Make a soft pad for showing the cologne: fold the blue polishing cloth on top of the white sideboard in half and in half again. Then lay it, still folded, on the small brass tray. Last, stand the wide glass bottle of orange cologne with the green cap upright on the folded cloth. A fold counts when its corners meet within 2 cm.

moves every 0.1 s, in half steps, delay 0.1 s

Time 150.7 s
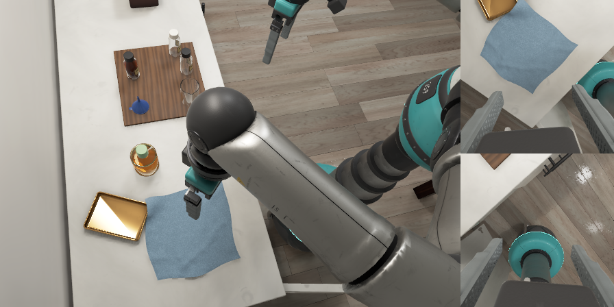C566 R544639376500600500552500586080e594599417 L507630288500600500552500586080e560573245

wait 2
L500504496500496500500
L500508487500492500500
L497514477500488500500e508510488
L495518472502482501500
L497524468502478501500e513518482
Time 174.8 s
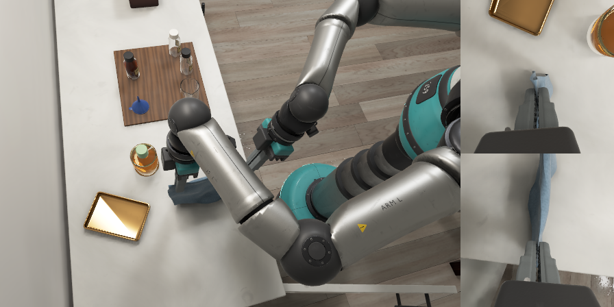C566 R530672313464590475474516595002e582614387 L492672302491598482474515595002e542613262

R502486490493500497500 L502486492492500498500
R502492495495500498500
L501500498498500499500
L500500500
hold
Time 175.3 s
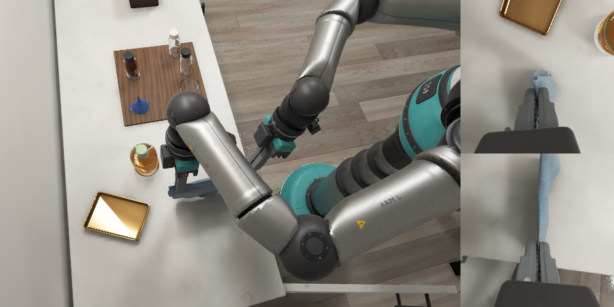C566 R530670311466589470474521594002e582614388 L493670301492597477474520595002e541612263

hold
hold
hold
hold
hold
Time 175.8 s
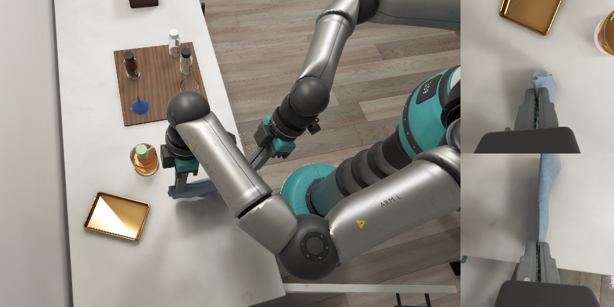C566 R530670311466589470474521594002e582614388 L493670301492597477474520595002e541612263

hold
hold
hold
R498502504 L499504502498500499500
R495504506496500500500 L499506506496500500500
R496508509494500499500 L498508510496500500500
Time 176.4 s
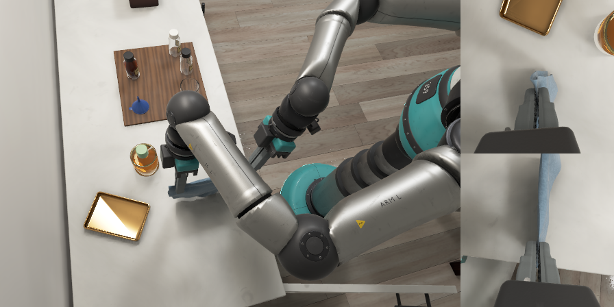C566 R530670311466589470474521594002e582614389 L492670301492597477474521594002e541612264

R498510510494500499500 L497508512494500499500
R498510508494500499500 L498508510494500499500
R497510512494500499500 L498510510494500499500
R496510514492500498500 L498510514494500499500
R498510514493500497500 L495510515492500498500
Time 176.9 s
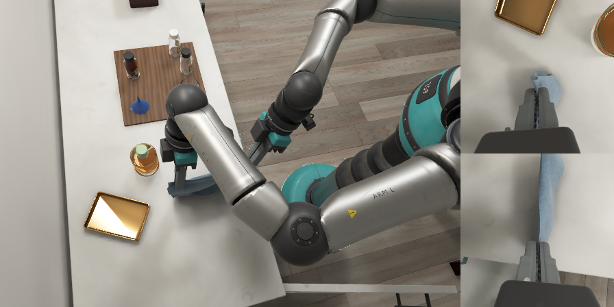C566 R529672314466587465474527593002e584617393 L492673304493596472475526593002e539614269

R498512514493500497500 L495510515492500498500
R496510514492500498500 L495512515492500498500
R494512517492500498500 L493512519492500498500
R494512517492500498500 L493512519492500498500
R494514517492500498500 L496514518492500498500
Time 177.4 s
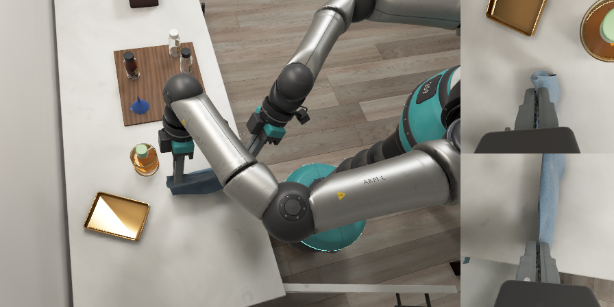C566 R528675318468585459475534591002e586620397 L491676309494593465475533591002e536616278

R493514516493500497500 L496516518492500498500
R494516517493500497500 L494516517495500498500
R494516517492500498500 L493516515495500498500
R495516515494500499500 L494516513494500499500
R495516515495500498500 L495514515494500499500
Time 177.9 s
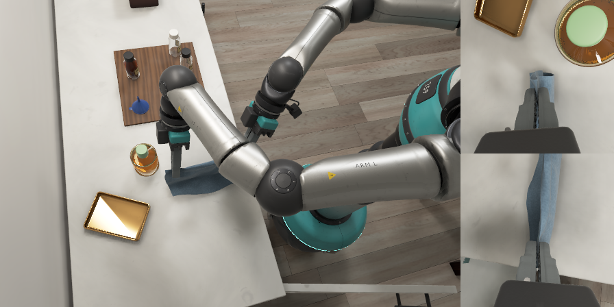C566 R526679323470583453476541588002e589624401 L489680313496591458475539589002e535618288

R495516515495500498500 L497516516494500499500
R495514515496500500500 L498516514494500499500
R495516515496500500500 L496516514
R496516514496500498500 L496516514496500498500
R499516513496500498500 L496516514496502498500
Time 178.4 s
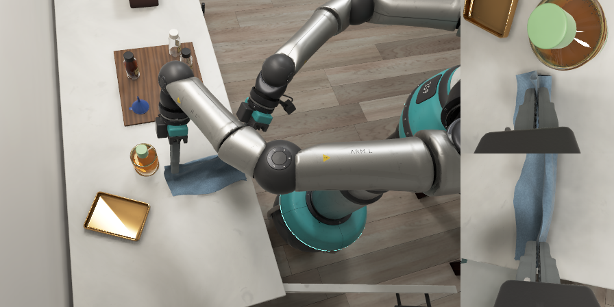C566 R525684327470581449476546586002e592627403 L488684317497589454476544586002e535620297

R499516513496500498500 L495514515496502498500
R497514512496500498500 L494514513
R495512511 L495512511497500501500
R496512509497500501500 L496512509497500501500
R498510508 L498510508498500499500
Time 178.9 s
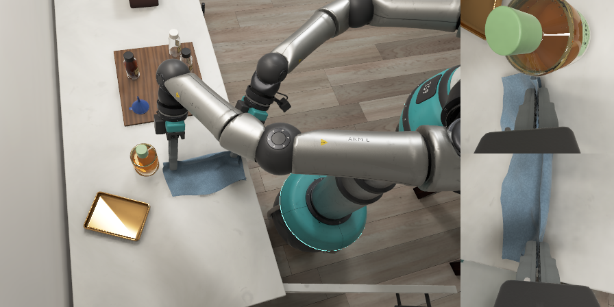C566 R524688331472580446477549584002e593630404 L487688321498587451477547585002e537621305

R498510510498502499500 L499508506498500499500
R497510507 L499506506
R498506504498500499500 L498504504
R500502500 L499502502
hold
